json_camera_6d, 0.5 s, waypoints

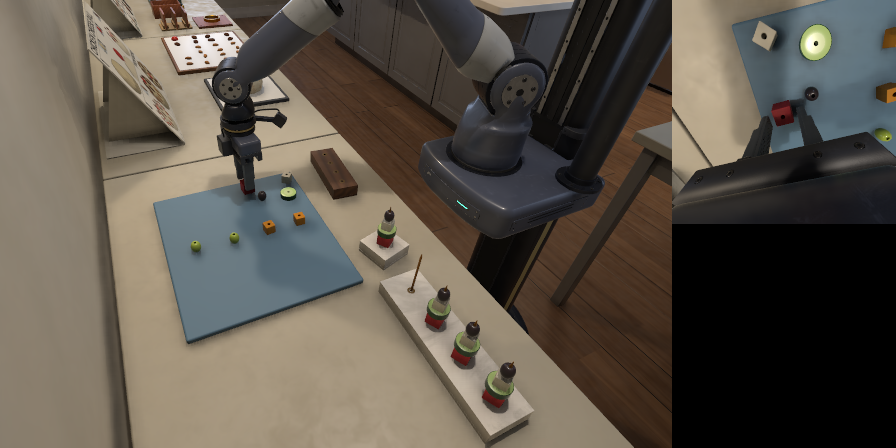R -202 -101 920, -4 75 66, 52 58 -63, 38. Base. Camera 590, 5 -75 -66
{"arm": {"position": [-0.202, -0.101, 0.920], "rotation": [0.853, -0.315, 0.416, 0.520, 0.581, -0.627], "gripper": 0.038}, "base": [0.000, 0.000, 0.000]}

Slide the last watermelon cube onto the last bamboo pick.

{"arm": {"position": [-0.201, -0.095, 0.925], "rotation": [0.853, -0.315, 0.416, 0.520, 0.581, -0.627], "gripper": 0.038}, "base": [0.000, 0.000, 0.000]}
